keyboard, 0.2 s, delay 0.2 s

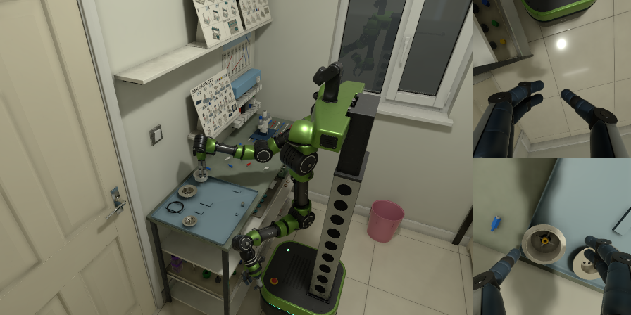R -203 1093 1501, 0 100 0, 12 0 -99, 99, tips 0 -59 145, 12 58 147, -12 58 147. L 73 1306 879, 0 100 0, 68 0 -73, 26, tips 0 22 146, 12 -21 146, -12 -21 146. Base. Camera 1980, 0 56 83, 100 0 0

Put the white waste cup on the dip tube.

L> x1
